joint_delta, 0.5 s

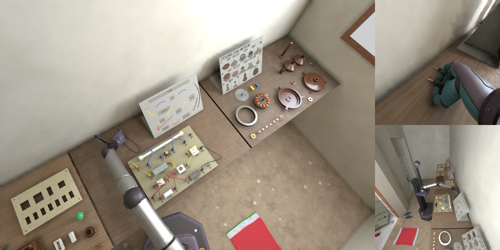R joints -21 80 -3 33 137 -40 -68, 840 201 -3, 37 27 -89, 59 -81 0, 10, tips 18 29 106, 17 65 108, 7 44 74, -10 41 66, -21 39 60. Torso joints 641. Base. Camera 276 1 1323, 35 -21 -91, -31 -95 9

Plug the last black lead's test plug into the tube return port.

R500502500498500500500491t500504500i501490500m500500500r500500500l500500500
